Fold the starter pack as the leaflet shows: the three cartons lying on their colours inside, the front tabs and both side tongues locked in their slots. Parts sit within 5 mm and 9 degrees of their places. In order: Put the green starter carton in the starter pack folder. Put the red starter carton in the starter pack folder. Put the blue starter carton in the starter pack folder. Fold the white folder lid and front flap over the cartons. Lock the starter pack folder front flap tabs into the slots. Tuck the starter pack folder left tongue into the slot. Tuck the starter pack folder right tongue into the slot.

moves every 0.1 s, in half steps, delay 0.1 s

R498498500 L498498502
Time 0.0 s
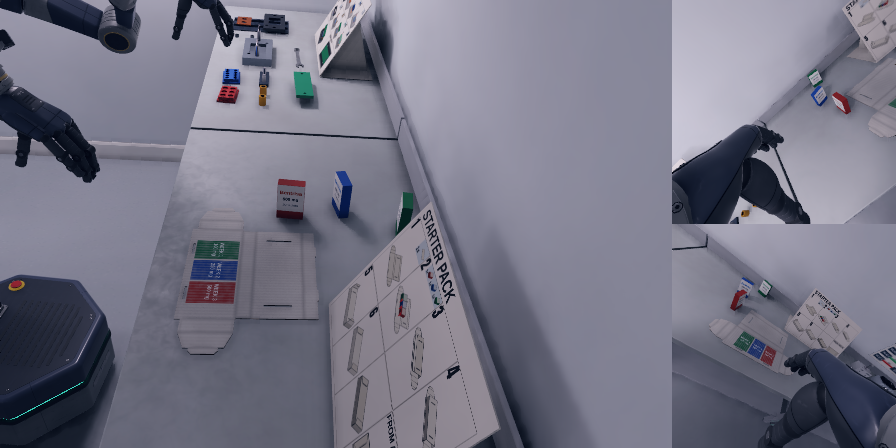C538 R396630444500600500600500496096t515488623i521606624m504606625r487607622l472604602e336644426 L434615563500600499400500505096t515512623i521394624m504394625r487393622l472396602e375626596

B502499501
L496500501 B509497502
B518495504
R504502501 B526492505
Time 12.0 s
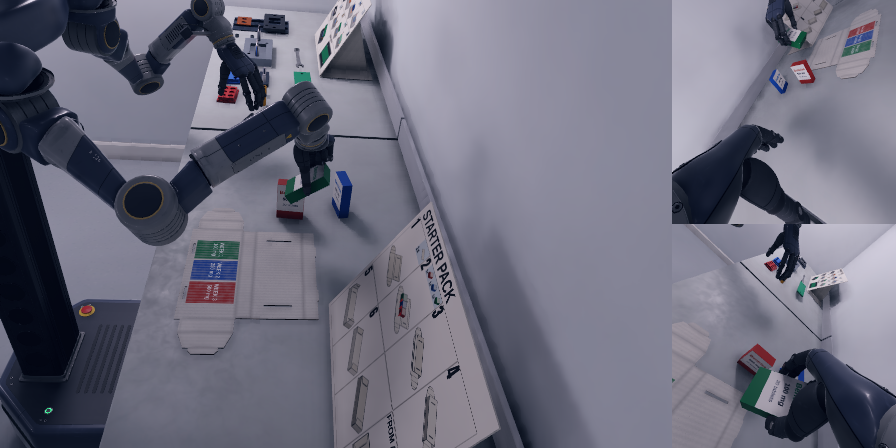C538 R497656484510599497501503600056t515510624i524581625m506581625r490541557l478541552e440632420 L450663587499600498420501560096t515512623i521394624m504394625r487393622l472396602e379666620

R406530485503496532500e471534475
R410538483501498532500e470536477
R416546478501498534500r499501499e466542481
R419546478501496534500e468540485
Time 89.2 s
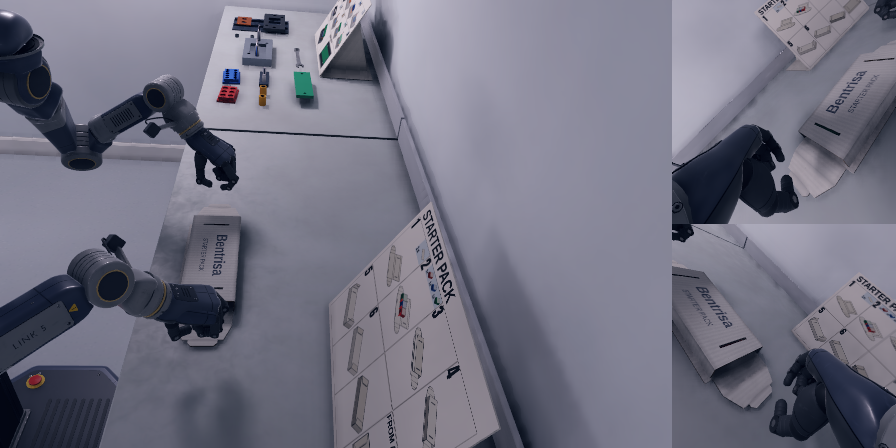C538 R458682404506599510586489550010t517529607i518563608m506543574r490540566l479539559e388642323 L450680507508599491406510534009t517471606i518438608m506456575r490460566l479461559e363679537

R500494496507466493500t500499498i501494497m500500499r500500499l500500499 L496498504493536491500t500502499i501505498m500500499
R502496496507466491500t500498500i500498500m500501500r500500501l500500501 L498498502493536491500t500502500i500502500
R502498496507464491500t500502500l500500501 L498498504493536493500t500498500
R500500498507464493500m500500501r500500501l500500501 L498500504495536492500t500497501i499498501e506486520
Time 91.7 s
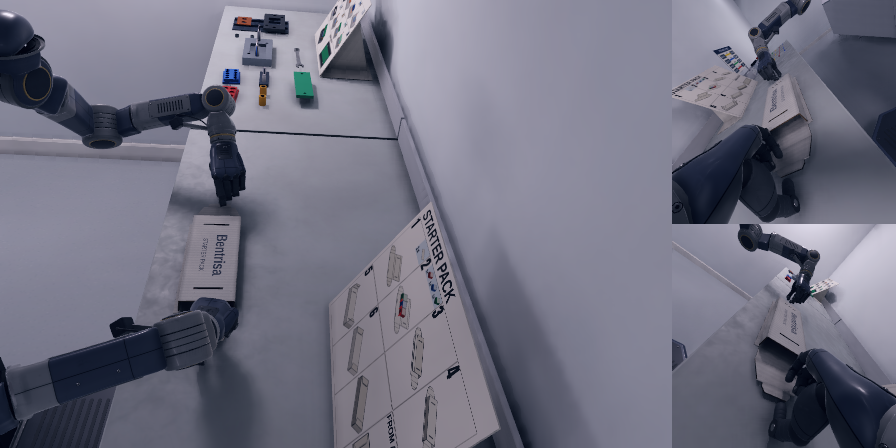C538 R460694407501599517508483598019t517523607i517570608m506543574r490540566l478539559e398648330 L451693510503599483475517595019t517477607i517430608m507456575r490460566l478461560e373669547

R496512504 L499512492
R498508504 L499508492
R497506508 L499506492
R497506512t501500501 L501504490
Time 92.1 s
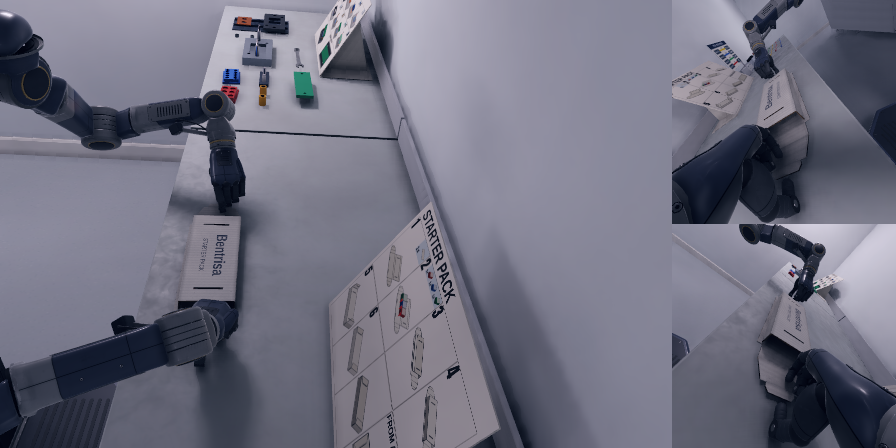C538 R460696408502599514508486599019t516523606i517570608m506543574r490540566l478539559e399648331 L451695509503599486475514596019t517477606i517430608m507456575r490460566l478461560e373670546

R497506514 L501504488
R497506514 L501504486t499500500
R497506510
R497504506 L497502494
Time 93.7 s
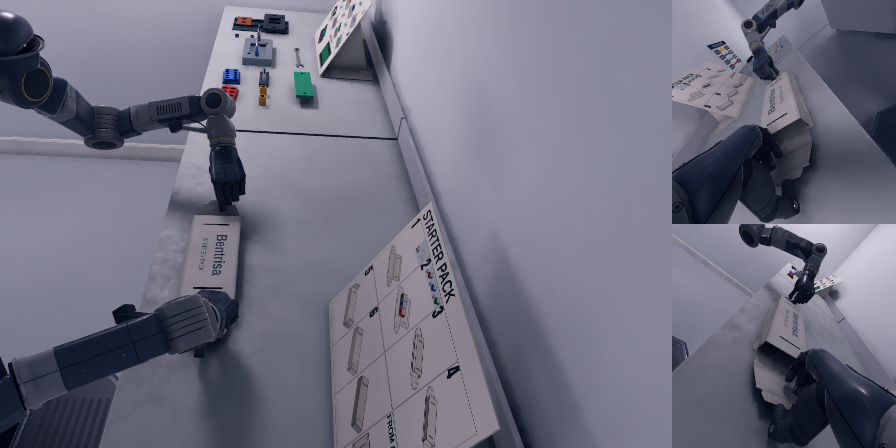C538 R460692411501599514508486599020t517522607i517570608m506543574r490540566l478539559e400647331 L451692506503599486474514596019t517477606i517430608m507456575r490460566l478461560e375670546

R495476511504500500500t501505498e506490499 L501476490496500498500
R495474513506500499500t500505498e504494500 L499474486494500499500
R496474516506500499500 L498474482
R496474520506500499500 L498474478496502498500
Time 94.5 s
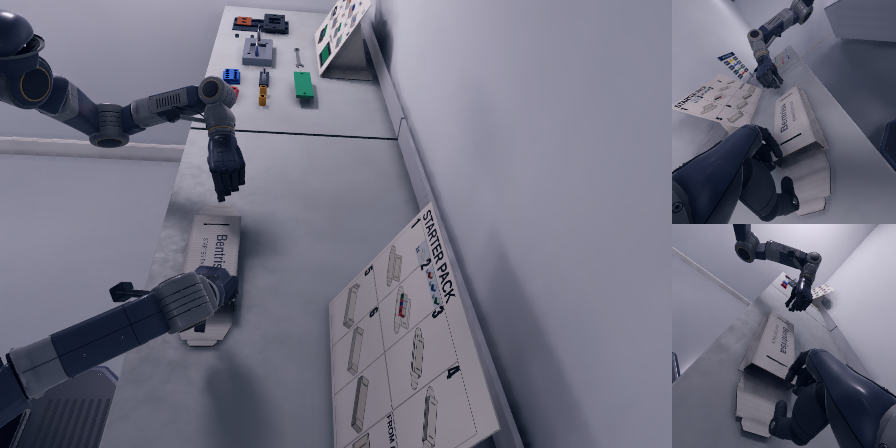C538 R459683416502598520508480598017t517525606i517570608m506543574r490540566l478539559e402644331 L452682500505598480475520595017t517475606i517430608m507456575r490460566l478461560e378668547

hold
hold
R497500494498516502500t499496500i499504499 L496498504500484502500t499505500i499496500e486502501
R497500490496530504500t498489504i498510503 L497498508502470504500t498511504i498490504
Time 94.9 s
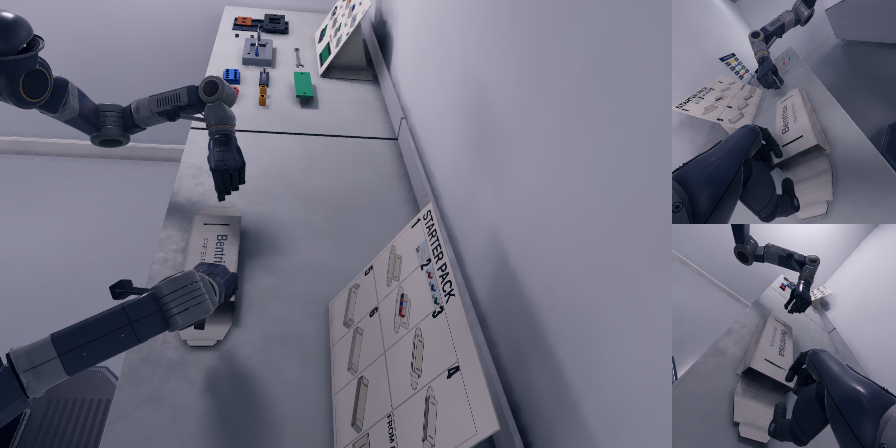C538 R459682417502598521509479597018t517523606i517570608m506543574r490540566l478539559e402645331 L452681500504598480474521594018t517476606i517430608m507456575r490460566l478461560e378668547

R497498488496534502500 L497500510502466504500
R497500488496536502500e478484482 L497500512502466504500
R499502488496536504500i500502501e482476482 L497502512504466504500i500498500
R501504486496534504500 L497502510504466504500
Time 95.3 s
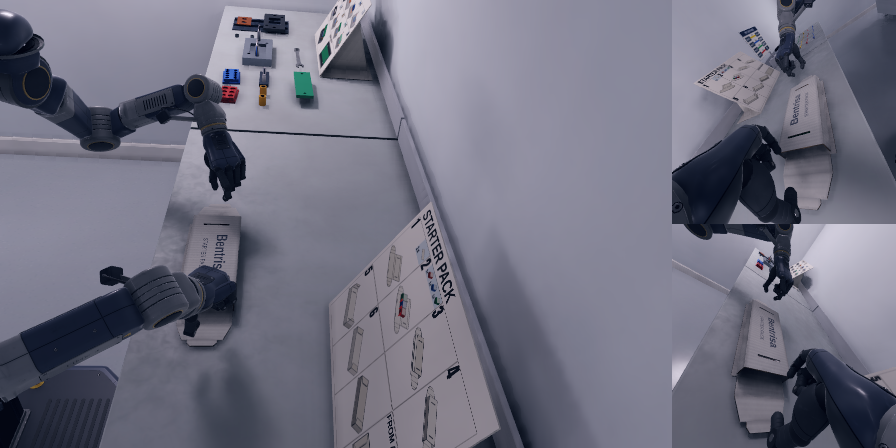C538 R459682415504598517536482592034t515513610i515580611m506543574r490540566l478539559e397642327 L452681503506598483449518584033t515486610i515420612m507456575r490460566l478461560e372670546

R501504486496534504500 L495504511502466504500
R497504488496534504500 L495504513502466504500
R497506488494534503500 L495506513505466506500e481510494
R497506488494536503500 L497506512505466506500e484508496
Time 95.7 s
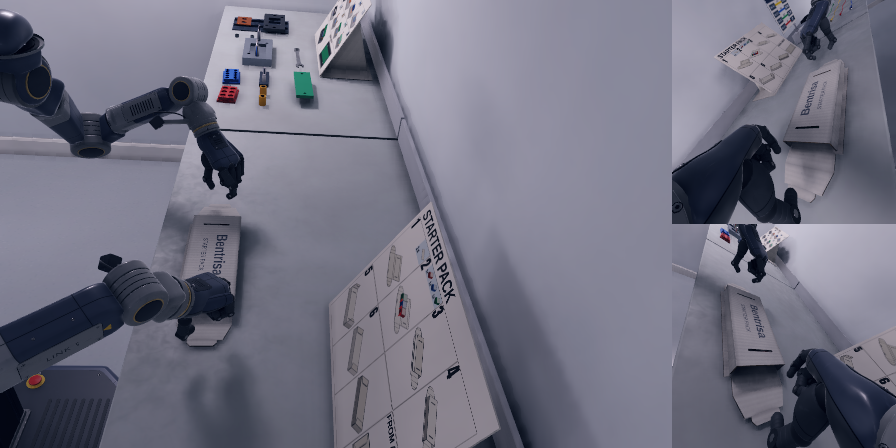C538 R459683412505599513559487580034t515513610i515581611m506543574r490540566l478539559e394638324 L451682505507599487428514568034t515487610i515419611m507456575r490460566l478461560e367674543

R497506488496536504500 L497506514504466504500
R497506488496534504500e500498500 L497508512504466504500
R497506488496534504500e502504502 L497508510502466504500
R497508490496536504500e504512504 L495508511502466504500
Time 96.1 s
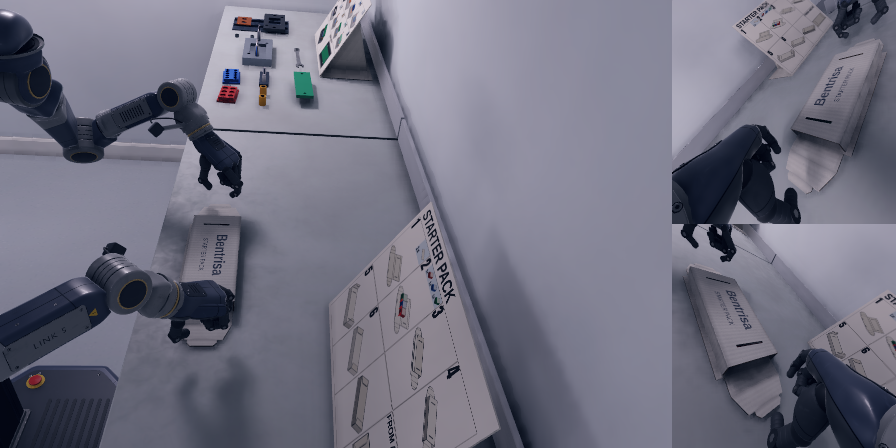C538 R459685409505600509578491561034t515513610i515581611m506543574r490540566l478539559e393636323 L451684508506599492412509547034t515487610i515419611m507456575r490460566l478461560e363676541

R497510490496536504500 L495508511505466506500
R499510490494534505500 L497508510505466506500
R499510490494534503500 L497510508504466504500
R499510490496534502500 L497512508504466504500
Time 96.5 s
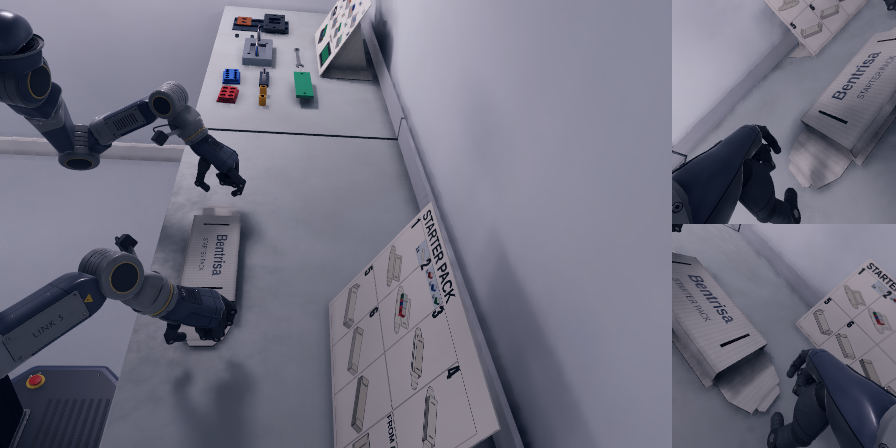C538 R459687407503600504592495538034t515513610i515581611m506543574r490540566l478539559e394640325 L451686511504600495403505522034t515487610i515419611m507456575r490460566l478461560e362679537

R497510492496536504500 L497512506504466504500
R497512494496534504500 L499516506503468506500e505506489
R499522494496524502500 L499524506502476504500e499506488
R501528494496516502500 L497528506502484502500
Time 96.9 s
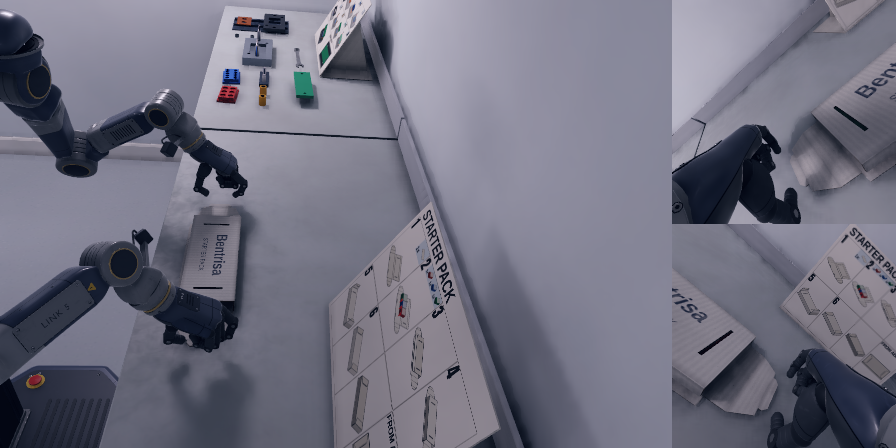C538 R459690405501600501599498513034t515513610i515581611m506543574r490540566l478539559e397645329 L451690512501600498400501497034t515487610i515419611m507456575r490460566l478461560e362681533

R500518496 L496518504
R498506498
hold
hold
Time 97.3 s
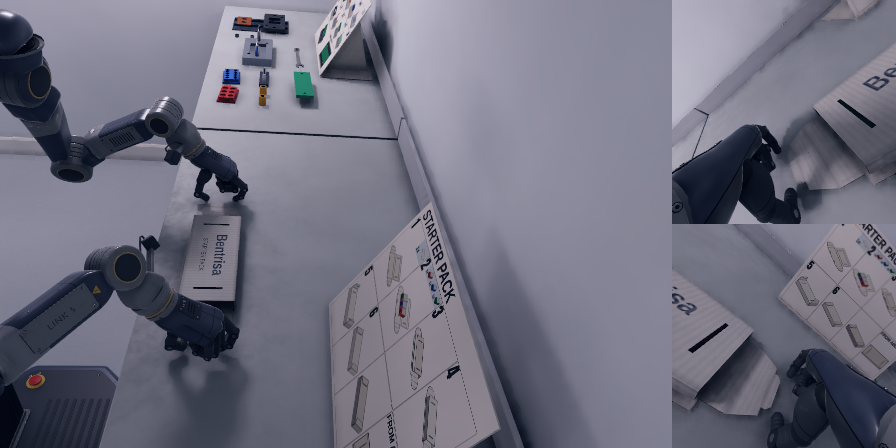C538 R459694404500600500600500509034t515513610i515581611m506543574r490540566l478539559e398648330 L450693513501600499400501493034t515487610i515419611m507456575r490460566l478461560e361683530

R494504503 L500504498
R490508505 L497506494
R491508507e502502502 L497506492
R493506507e506498501 L497504492
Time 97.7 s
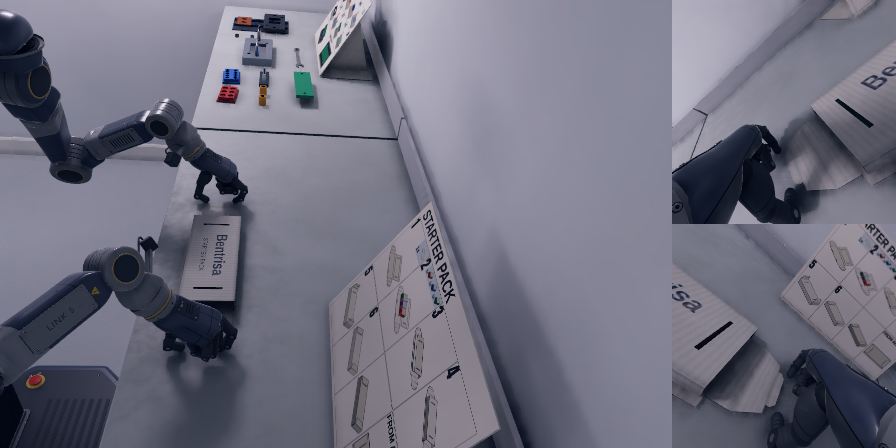C538 R458695405500600500600500509034t515513610i515581611m506543574r490540566l478539559e398649331 L450694512501600499400501493034t515487610i515419611m507456575r490460566l478461560e360683529

R495504511500500500500 L499502492
R495504514 L499500490
R497504514 L499500490
R497504510 L499500490
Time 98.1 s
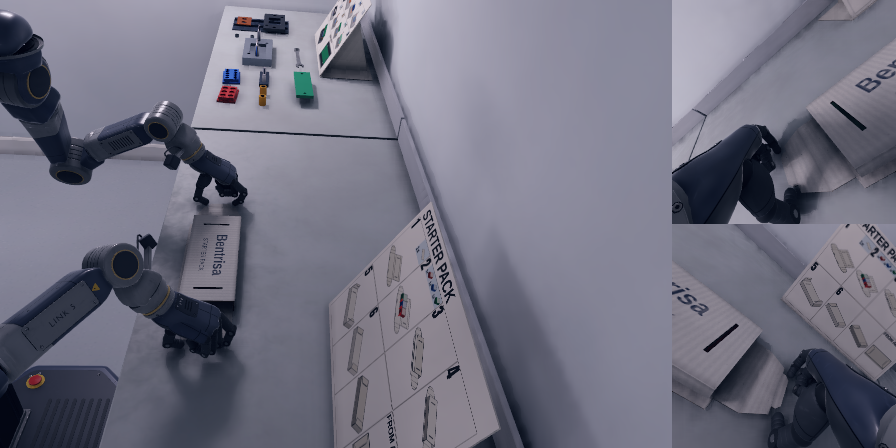C538 R458695407501600500600499509034t515513610i515581611m506543574r490540566l478539559e399649331 L451695510501600499400501493034t515487610i515419611m507456575r490460566l478461560e361684529

R497508506t501500501 L497504494t500501500
R498512504 L498508496
R498514502 L498508498
Ri500501501
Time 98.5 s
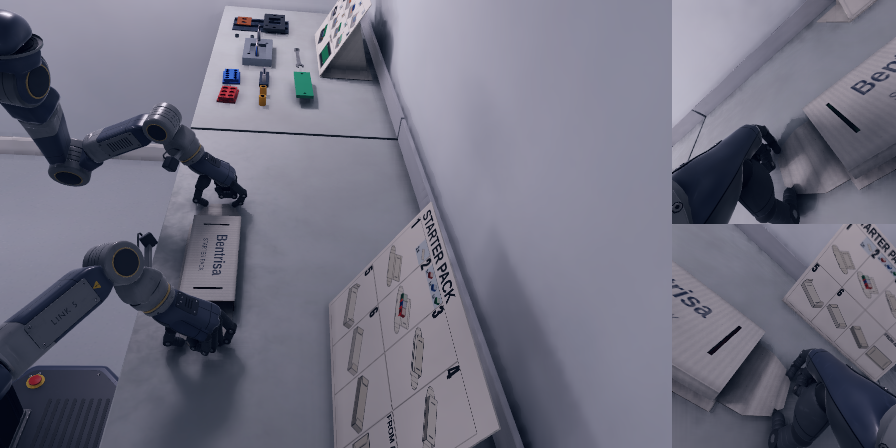C538 R458695408501600500600499508034t514513610i515581611m506543574r490540566l478539559e400649332 L450695509501600499400501493033t514486610i515419611m507456575r490460566l478461560e361684528

Rt502499501 L500508500t502502501
Li500500501
Rt503504498i501496498 Lt503497497i501505497
R498512502t503511497i502489497 Lt503489497i502511497
R498510502t501503500i500496499m500500499r500500499 L500508500t501497500i501504499m500500499r500500499l501500499
Rt500502501i500498500m500500497r500500497l501500498 Lt500497500i500502499m500500497r500500497l501500498
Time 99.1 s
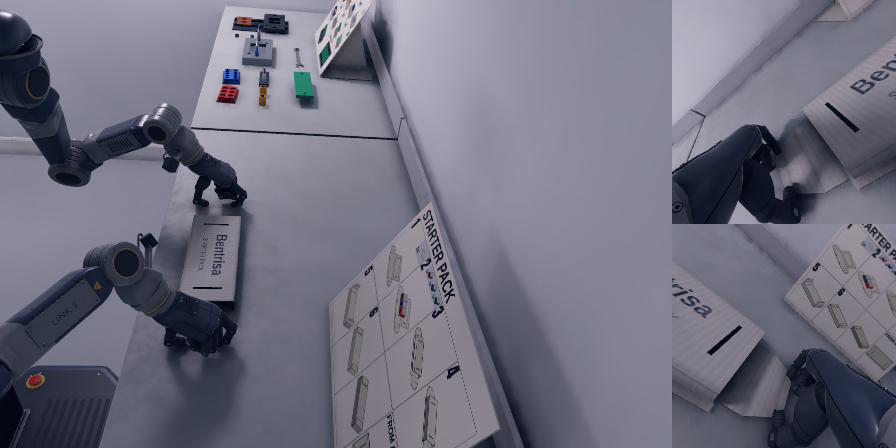C538 R458696408501600500600499509029t515516607i516577608m506543574r490540566l478539559e400649333 L450696509501600499400501493029t516484607i516423608m507456575r490460566l478461560e361684528

Ll501500497
Rm500500497r500500497l501500497 Lm500500497r500500497
Rm500500497r500501498l500501498 Lm500500497r500500497l500500498
hold
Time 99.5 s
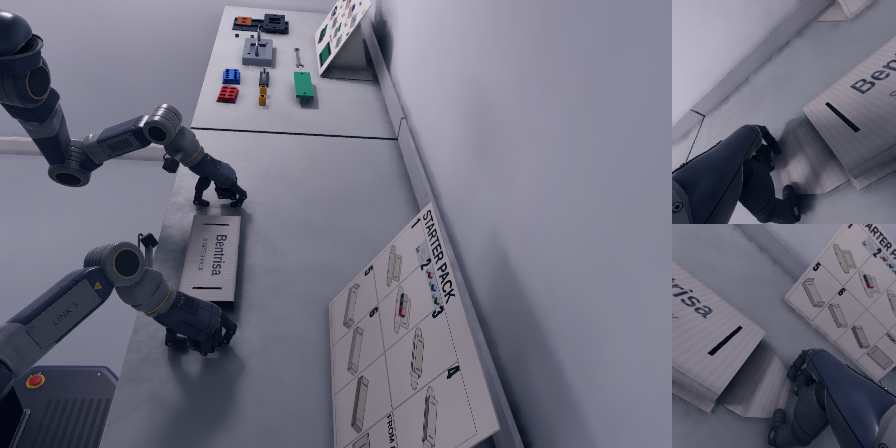C538 R458696408501600500600499508029t515517608i516577608m506543570r490540562l479539556e400649333 L450696509501600499400501493029t516484607i516423608m507456571r490460562l479461557e361684528

hold
R498504500 L500500502m500500499r500499499l500499499
R498500498m500500499r500500499l500500499 L500498502
R498494500 L500494502t501495498i501505499m500500499
R496488500t500503499i500497499 L498488500
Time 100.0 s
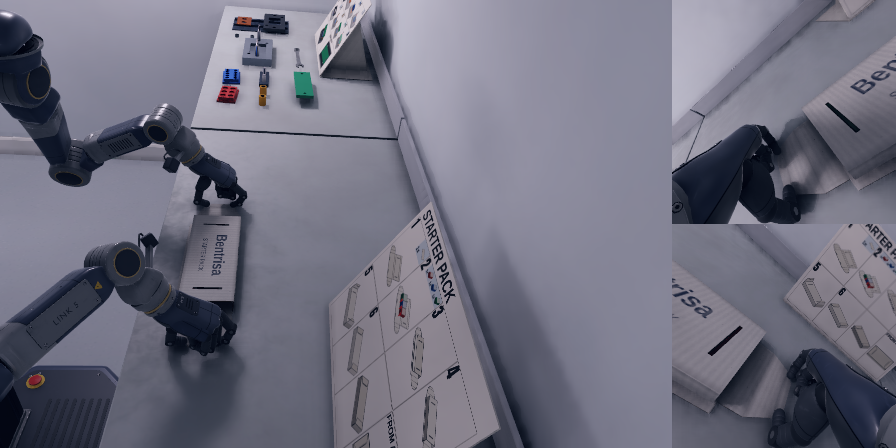C538 R458696408501600500600499509029t515517608i516577608m506543569r490541562l479540556e400649332 L451695509501600499400500493029t516484607i516423608m507456569r490459561l479460555e361684528

R496484502 L498482498t501494498
R498482502i500497499r500501499 L498482498i501507498m500500499r500500499l500500499
R498488502t501504499i501496499m500501499r500501498l500500499 L498488498t501494498m500500498r500499498l500500498
Ri501495499m500501498 Li501509498
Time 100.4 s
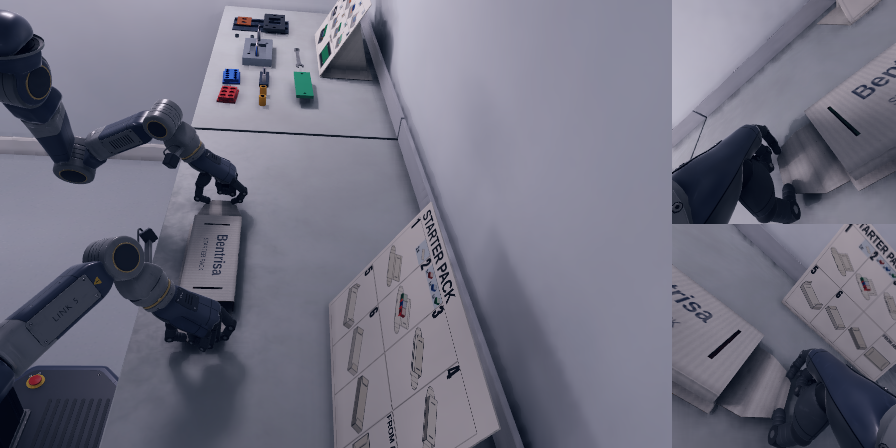C538 R458693408501600500600499508028t515517608i516577608m506543568r490541561l478540555e401648332 L451692509501600499400501493028t516482607i516422608m507456568r490459561l479460555e363683530

Rt501507498i501493497m500500497r499500498l500501498 Lt501493498m500499498r499499498l500499498
Ri501492497m500500497r499501498
R498498502t501508498l500501498 L498498498t501492498i501510497m500499497r500499498l500499498
R498490504t501509497i501490497m500501498r500501498 L498492496
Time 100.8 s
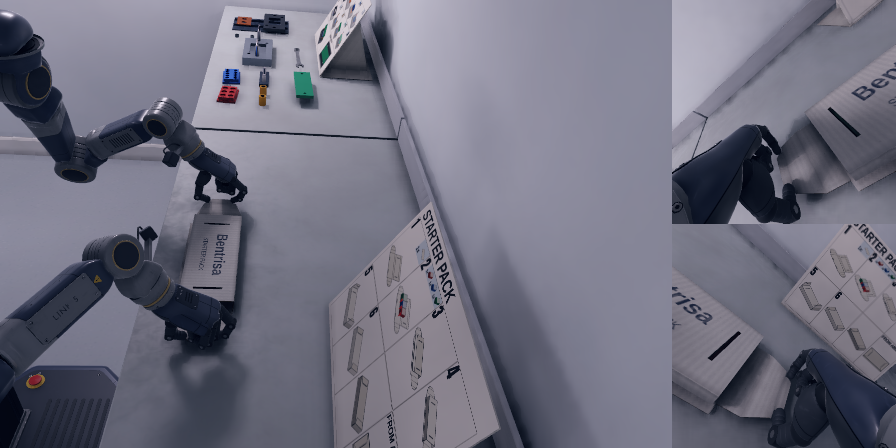C538 R458692408500600500600499509028t516517608i516577608m506544565r490542558l478541553e401648332 L451692509501600499400501493028t516482607i516422608m507455566r490458558l478459553e363683530

R497480508 L499482494
R495474511 L499476488
R497474514 L499472484
R498472520e529484513 L500470478
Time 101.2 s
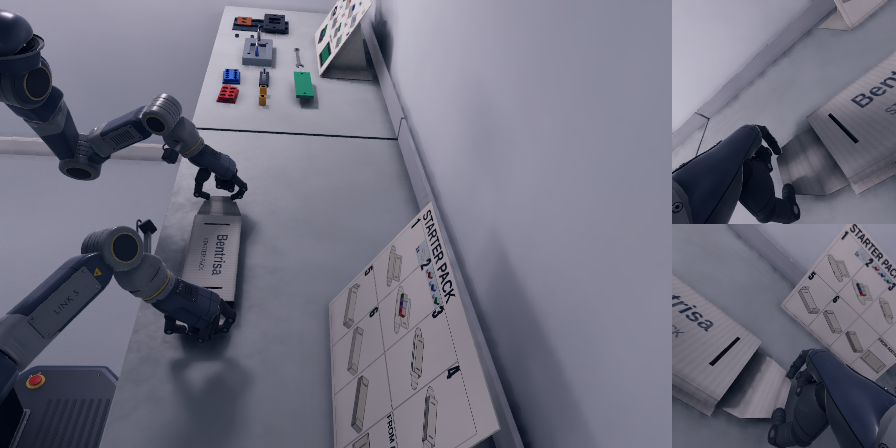C538 R457689410501600500600499509028t516518607i516577608m506545563r490543557l478541552e403647333 L451689508501600499400501493028t516482607i516422608m507455563r490457557l478458551e366682532

R498472524 L502470474
R498482518 L500482482
R497496506 L499498494
R497512492 L499512508
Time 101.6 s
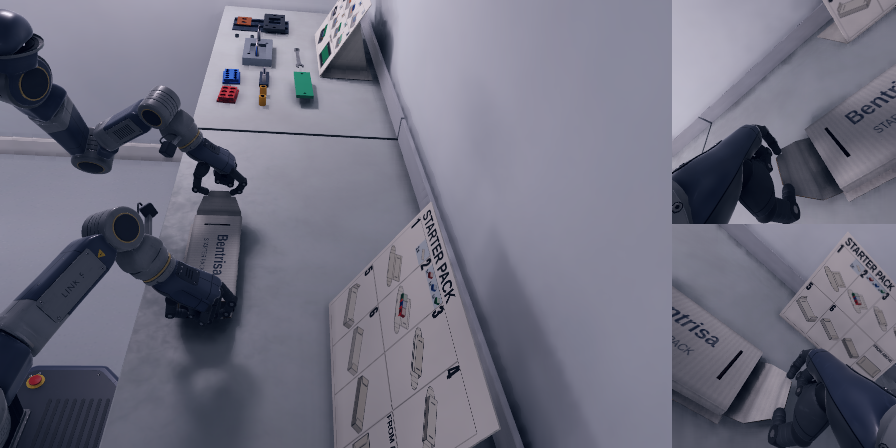C538 R458683413501600500600499508028t515518607i516577608m506545563r490543557l478541552e408645336 L451683504501600499400501493028t516482607i516422608m507455563r490457557l478458551e372679535

R498524482 L498522520
R498528482 L498526520e473508494
R499526486 L497524514
R499518490 L497518508
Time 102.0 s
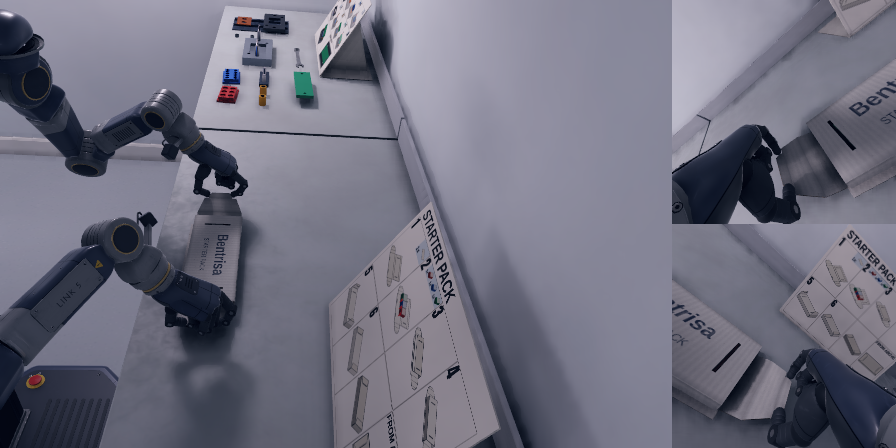C538 R458688410501600500600499509028t516518607i516577608m506545563r490543557l478541552e404646334 L451687507501600499400501493029t516482607i516423608m507455563r490457557l478458551e368681534

R497512494 L495512507
L496506504
hold
hold
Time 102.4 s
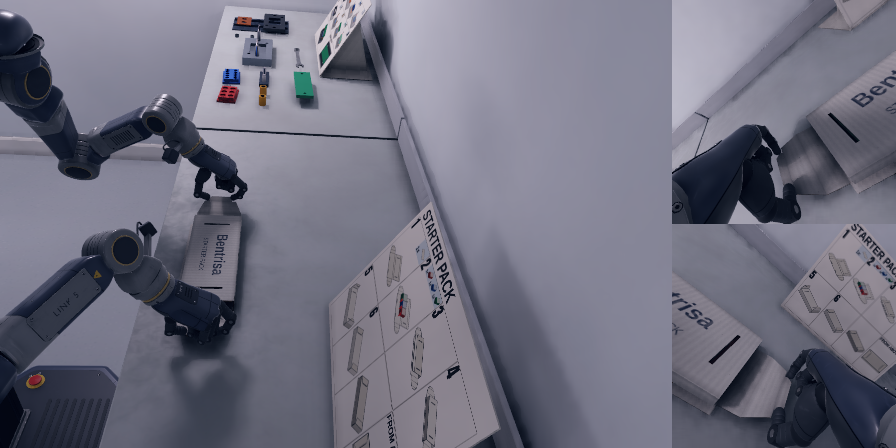C538 R458691409501600500600499509028t516518607i516577608m506545563r490543557l478541552e402648333 L451690508501600499400501493029t516483607i516423608m507455563r490457557l478458551e365682532

Rt500506498i501492498m500500499l500500499 Lt500494498i501508498m500500499r500500499
Rt500502499i500497499m500500499l500500499 Lt500498499i500503499m500500499
Rt500499500i500501501m500500501l500500501 Lt500501500i500499501m500500501r500500501
Rt500498501i500502504m500500501l500500501 Lt500502501i500498504m500500501r500500501
Rt499496503i499503506 Lt499504503i499497506
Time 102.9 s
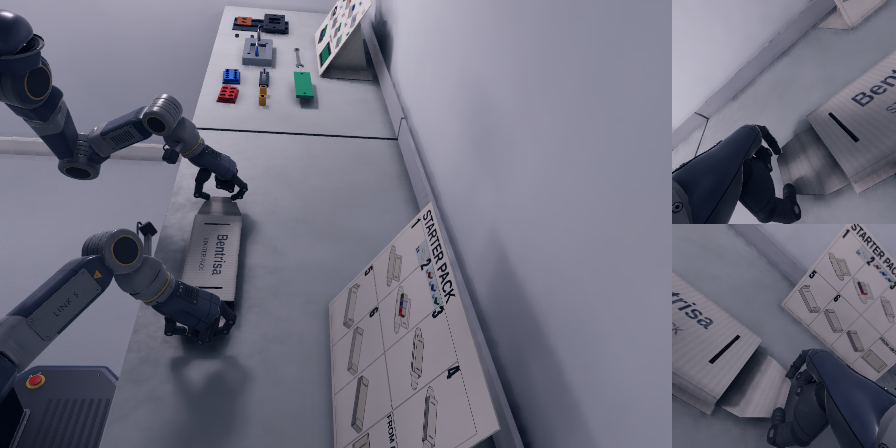C538 R458691409501600500600499509029t516517607i516577608m506545563r490543556l478541551e402648333 L451690508501600499400501493029t516483607i516423608m507455563r490457556l478458551e365682532

Rt499492509i499505508m500499503r500498502l500500501 Lt499508508i499495508m500501503r500501502l500501501
Rt499493507i500504504m500499507r500498504l501498505 Li500496504m500501507l500501503
Rm500499507r500499503 Li500497502m500502507r500503504
R498498500t500499501m500500506r500499507l501499502 L498498498m500500506r500503504l501502504
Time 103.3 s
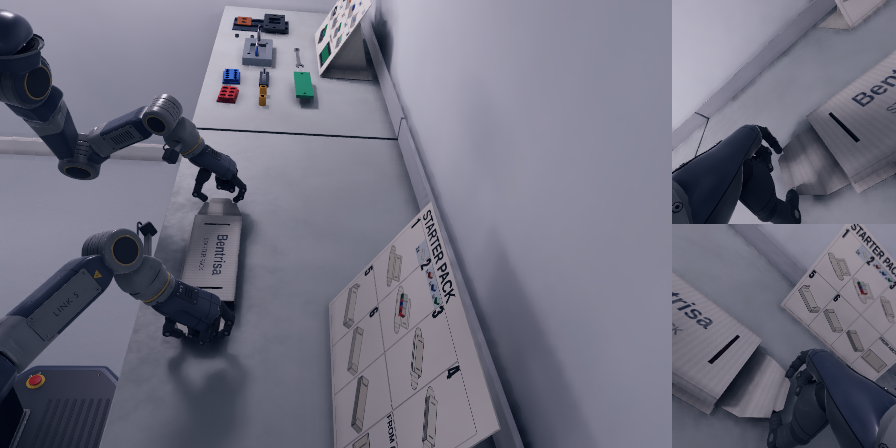C538 R458691409501600500600499509038t515510615i515583617m506544567r490541558l478541553e402648333 L451690508501600499400501493038t515490614i515417616m507456567r490458559l478459552e365682532

R498488500i500501500m500500504l501500502 L498488500m500500504r500502504l501501505
R498476500 L498476502
R498466500r500500502e512480497 L498466502r500500502
R500464500m500500501l500500502 L500462502r500500502l500500502
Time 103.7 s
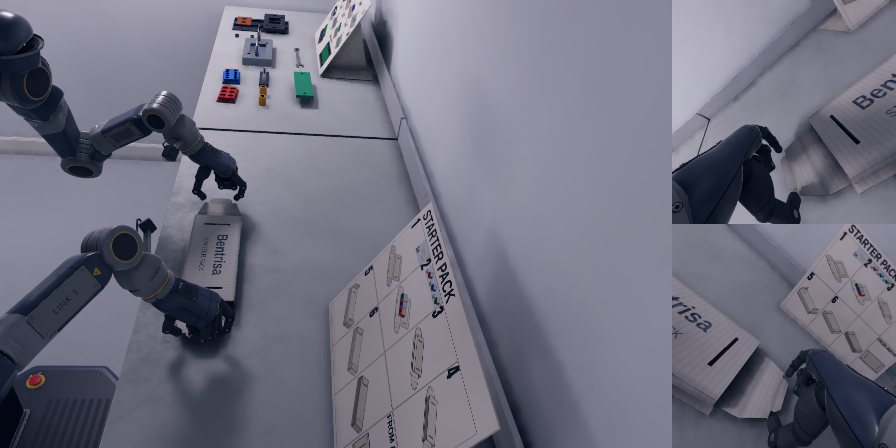C538 R458688409501600500600499509040t515509616i515584616m506544573r490540565l479539557e403647333 L451687508501600499400501493040t515491615i515416617m507456573r490461563l479461558e366681533

R500476500 L500474502
Lm500500501r500499501
Lr500499501
hold
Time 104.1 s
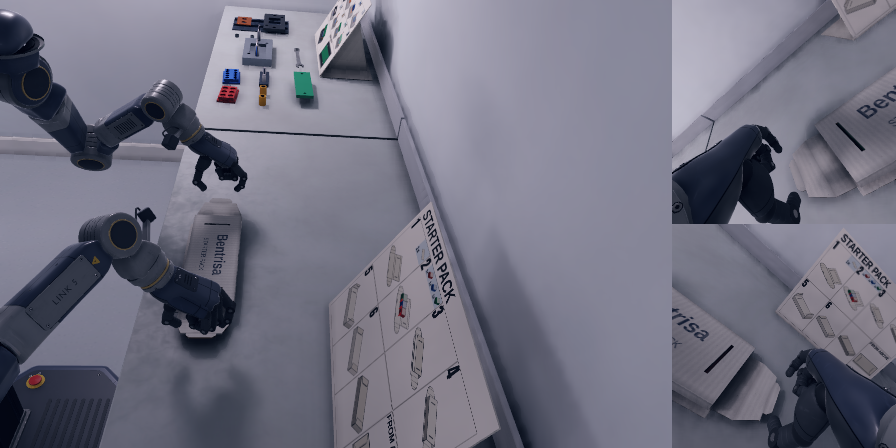C538 R458683409501600500600499509040t515509616i515584616m506544574r490540566l478539559e405644333 L451682509501600499400501493040t515491615i515416617m507457574r490460565l478461560e370678536

R496498500500498500500t500503496i500496494 L498500500500502500500t500497496i500504494
R498496500504486496500t501512491i501488491 L496498500498514496500t501487491i501512491
R498494498505472493500i501489492 L496494500495526494500
R495494494507464493500t501510494i501490496 L496492500495532492500t501490495i502510497
R497492494507464493500t501506498i501490499 L496492502495532492500t501493498i501510499
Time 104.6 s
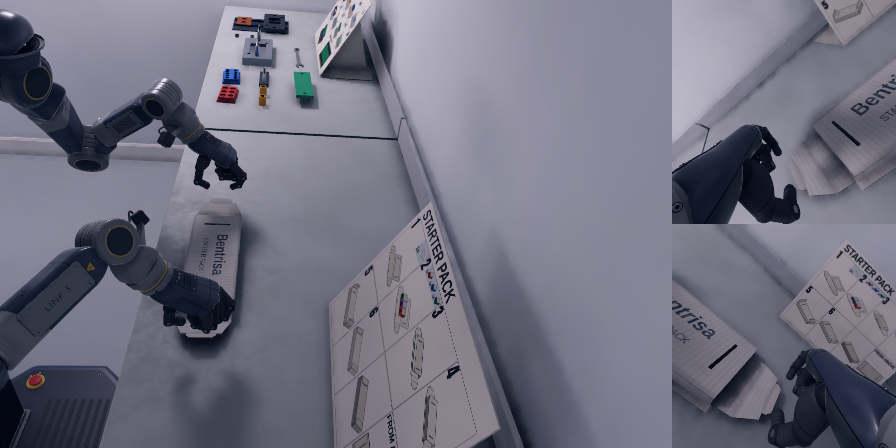C538 R458683409503600502598497519025t516519608i516574608m506544574r490540566l478539559e400644330 L451682509502600497400503503024t516481608i516426608m507456574r490460566l478461560e368679536

R500492496507466493500t501509499i501489500e462484475 L498494502495532492500t501491500i501511500e485496511
R500494498507464493500t501507500i501495500e466480477 L500494504495532492500t501493500i501505500
R500496496507464493500t501507500i501495500 L498496504493532493500t501493500i501504500
R498498496507464493500t500499500i500498499 L498498502493532493500t500501499i501505498m500500499r500500499l500500499
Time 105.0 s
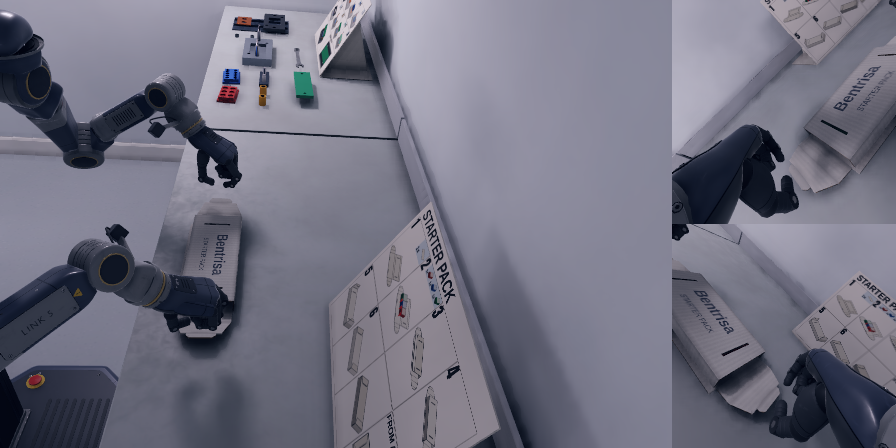C538 R458681408506599509588490546010t517528606i518563608m506544574r490540566l478539559e391641324 L451680509507599493404509528009t517471607i518437608m507457574r490460566l478461560e364678538

R498498496507466491500t500502498i501491497m500500498r500500498l501500499 L498498502495532492500t500503500i500502500m499500500r499500500l501500500
R500496496507466491500t500501500i500499500m499500500r500501500l501500501 L498498504495532492500t500499500
R500498496507464493500t500503500m500500501r500500501 L498498504493532495500r500500501
R501498494507464493500t500503499i500499500m500500501r500500501l500500501 L500498504493532495500t500496500
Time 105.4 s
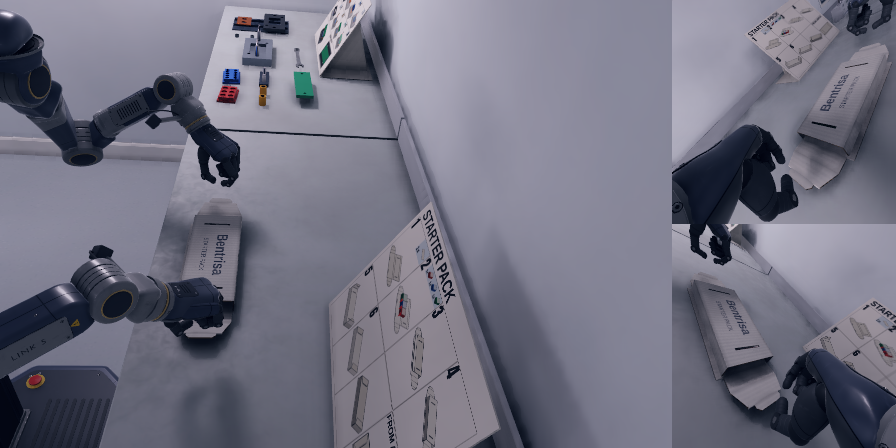C538 R458681408508598516572483567004t517531605i519557606m506544573r490540565l479539559e386638321 L451680509510599486415515550008t518471607i518440608m506457574r490460566l479461560e363677540

R500498496507464493500t501509496i501492496m500500497r500500497l500500498 L500500504495534492500t500494497i501507497m500500498r500500499l500500499
R498500496507464491500t500501501i500501501m499500500r500500499l500499500 L498500504495532492500t500499500i499500500m501500500r499500500l500501500
R498502496507464491500i499504502m500500501 L498500504493532493500i500499500r499500500
R500504496507464493500r500500502l500500501 L498500504493532493500m500500501r500500501e513486515
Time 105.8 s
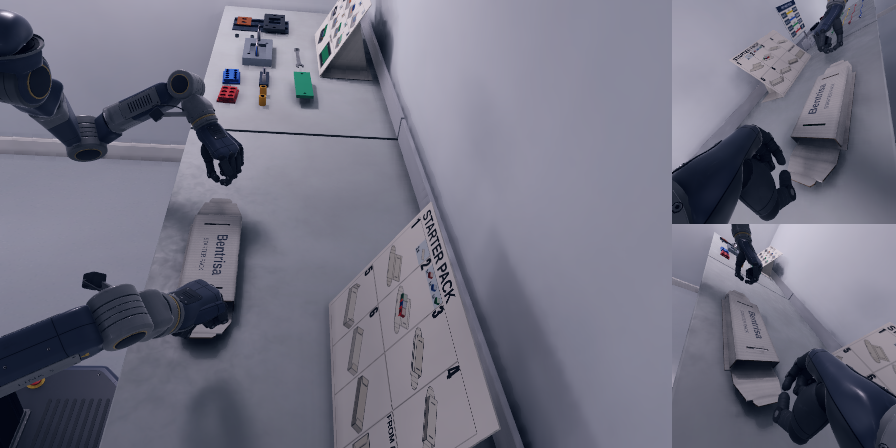C538 R458681407508597524551475583000t518537604i519555605m506543572r490540564l479539558e384643323 L451680510510597480431522569000t518465605i519443607m506457573r490460565l479461559e364675542

R502504496505464493500r500500501 L498502504495532492500
R502504498505464493500t500499500 L500504502495532492500l500499500
R500506498507464493500e528512516 L500504502495532492500
R500508498507466493500 L498506502495532492500
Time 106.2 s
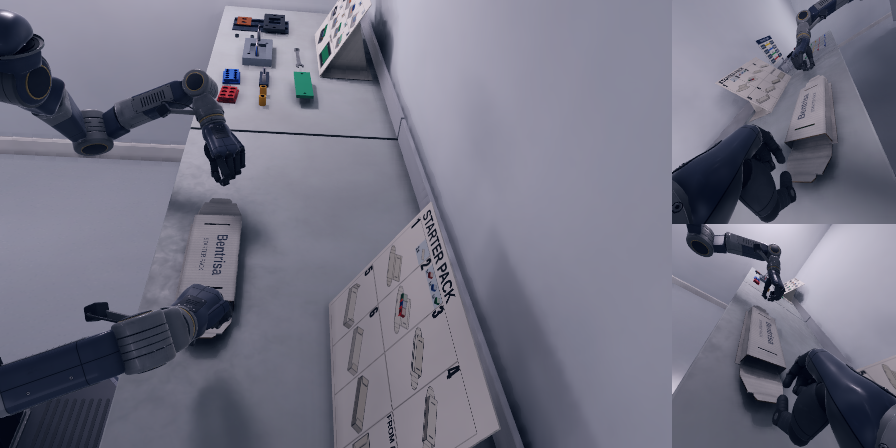C538 R458682406506595531525469592003t517534607i518560608m506544574r490540566l479539559e387649326 L451680511510596473452529583004t518467607i518440607m506457574r490460566l479461560e368672545

R500504500504480496500 L498506502495532492500
L500506502495530494500
L498504502496518496500
L498502500498506498500
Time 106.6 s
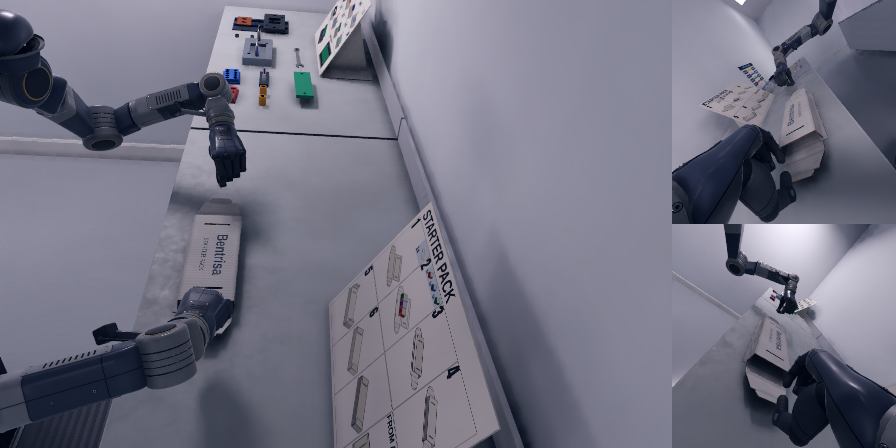C538 R459683406503594535509465593004t517533606i518560608m506544574r490540566l479539559e391650328 L452682511508594467475534591004t518467607i518440607m506457574r490460566l478461560e373669547

hold
hold
R498522500 L498520498
R498544502 L496542498e491508493
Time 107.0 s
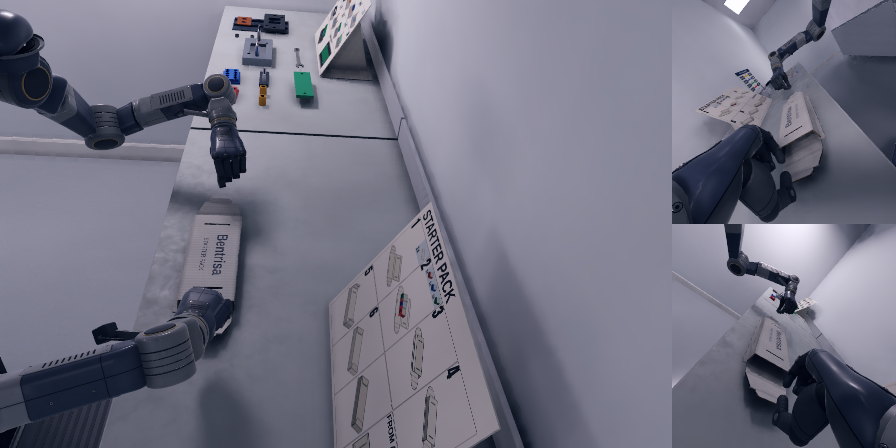C538 R459683406503594535509465593004t517533606i518560608m506544574r490540566l479539559e391650328 L452682511508594466478535591004t518467607i518440607m506457574r490460566l478461560e374669546

R496546504 L498546498e493510493
R497538506 L500538496
R497528506 L499528492
R499516508502500500500 L499516488498500500500
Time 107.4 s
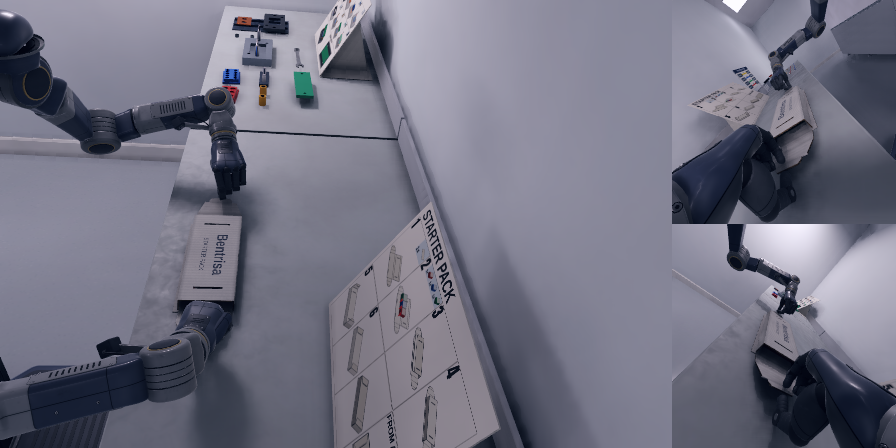C538 R458692407503594535509465593004t517533606i518560608m506544574r490540566l479539559e390655331 L452691511508594466478535591004t518467607i518440607m506457574r490460566l478461560e372672544

R499508514498500498500 L498508482504500502500
R500502520490500499500e520482498 L500502478510500501500
R497504514480500502500 L501502484518500504500t500499500
R497504512478500504500 L501504488521502506500t500498499
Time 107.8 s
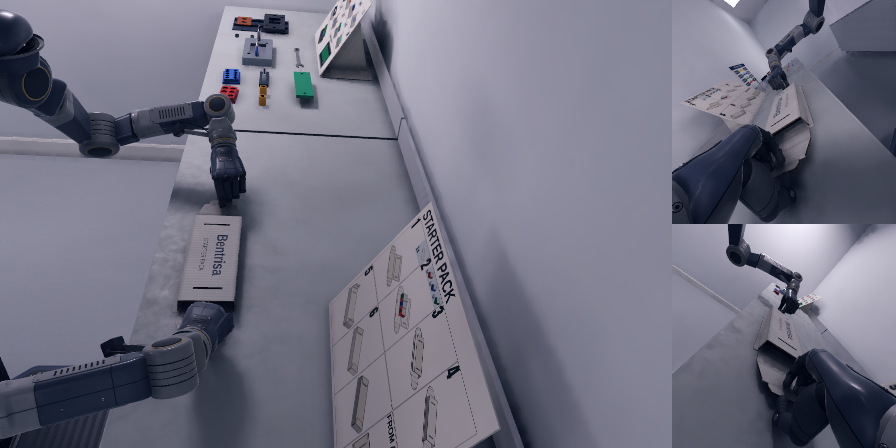C538 R459695409504595532509468594005t517532607i518560608m506544574r490540566l479539559e391654331 L452694508507595469477532592005t517469607i518440607m506457574r490460566l478461560e372673543

R499502506486500501500 L500504496514500503500t500497498i499499502
Rt500502498 L498500498506500501500i499498503
Lt500496497
R496498504 Lt501495497i499498504
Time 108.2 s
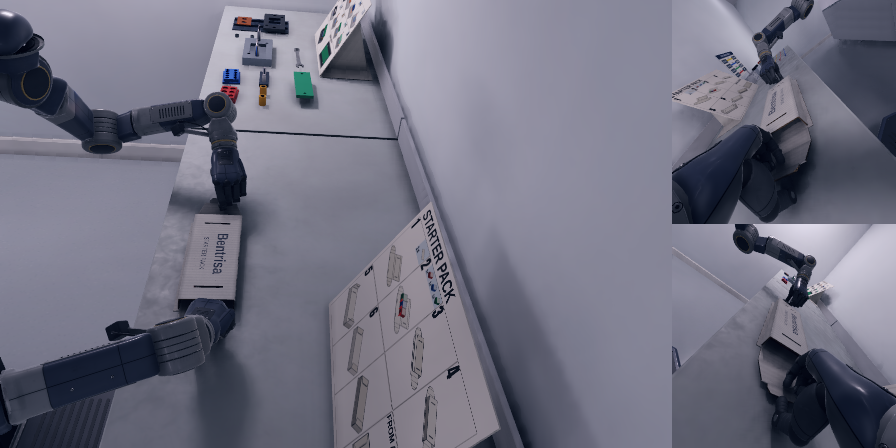C538 R459695409503598522510478597005t517532607i518560607m506544574r490540566l479539559e395650330 L452694507504598479477522595005t517469608i518441606m506457574r490460566l478461560e374671544

Ri500501501 Li499497504
Rt501503499 Lt501495496
Lt501494496
hold
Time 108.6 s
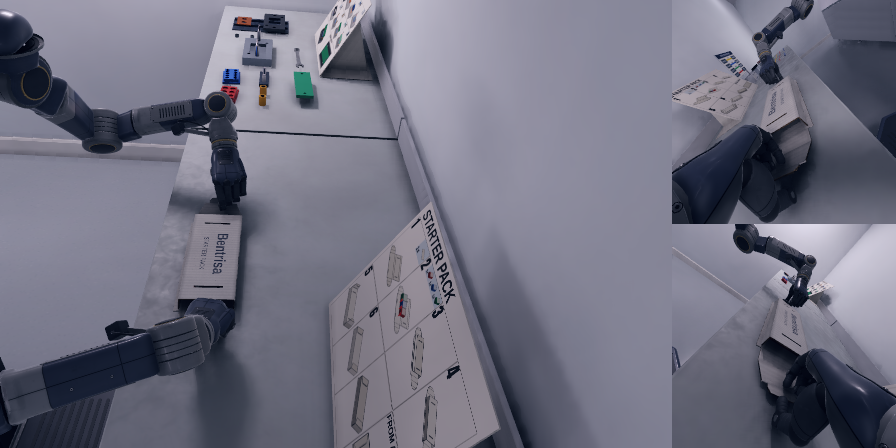C538 R459695409503598522510478597005t517532607i518560608m506544574r490540566l479539559e395650330 L452694507504598479477521595005t517469608i518441607m506457574r490460566l478461560e374671545

Rt501504498 Lt501494496i499496504
Li498496504
hold
Ri499501501 Li498495504
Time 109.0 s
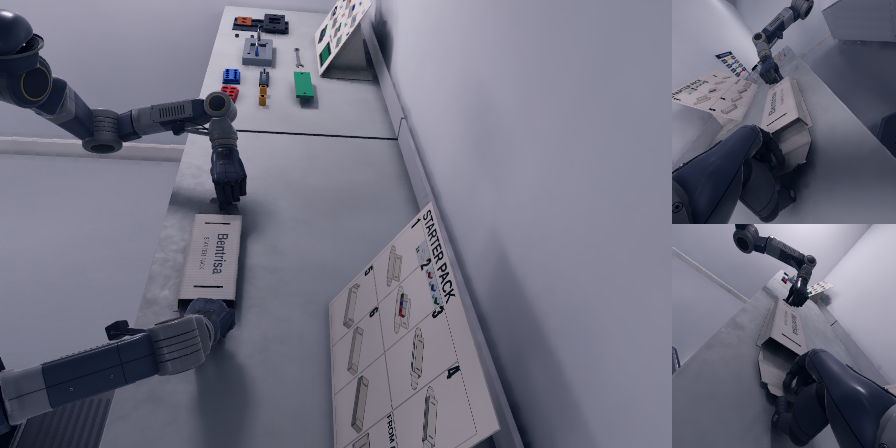C538 R459695409503598522510478597005t517532607i518560608m506544574r490540566l479539559e395650330 L452694507504598479477522595004t517467607i518440607m506457574r490460566l478461560e374671545

Rt500505498
hold
R498498500502500500500 Li498495504
R499496494512498499500t501505498 Lt501494497
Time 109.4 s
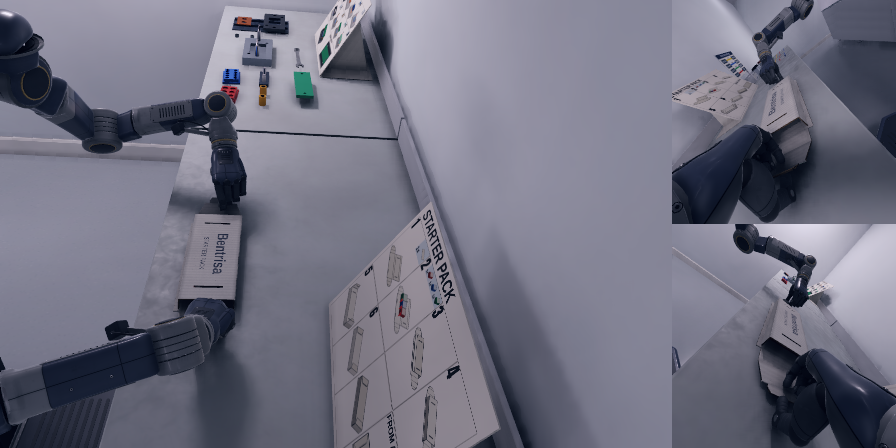C538 R459695409503598522510478597005t517532607i518560608m506544574r490540566l479539559e395650330 L452694507504598479477522595004t517467606i518440607m506457574r490460566l478461560e374671545

R501496490524498498500t501505498
R501496486528500497500t501504498 Li498496504
R501494488526500498500
R499494492522500498500t501500500e485522507
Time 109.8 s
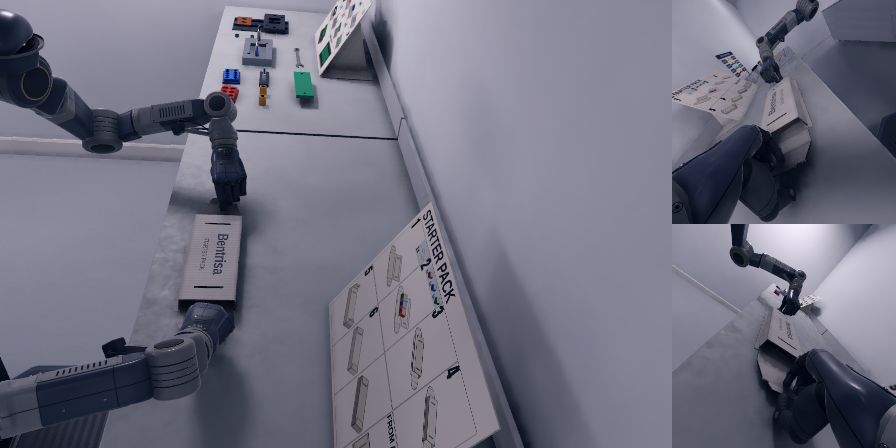C538 R459694408504593536509464593001t518536605i518562609m506544574r490540566l479539559e390656332 L452694507504598479477522595004t517466606i518437609m506457574r490460566l478461560e374671545

R498496498516500499500t500497501i500499499 Lt501496497i499500502
Rt499496502
R498500500502500500500 Li500501502
Li500501501
